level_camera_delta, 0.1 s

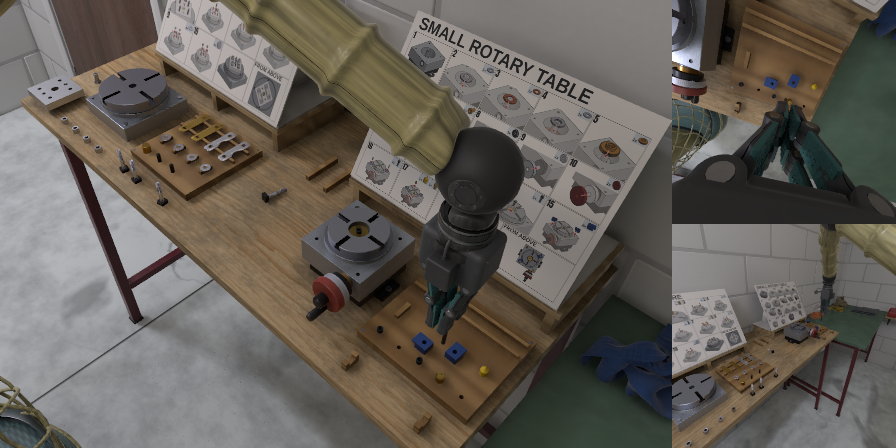R 141 629 464, -1 100 0, 75 0 -66, 4. Base. Camera 1650, 0 71 70, 100 0 0

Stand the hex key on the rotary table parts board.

R510508486500469500496
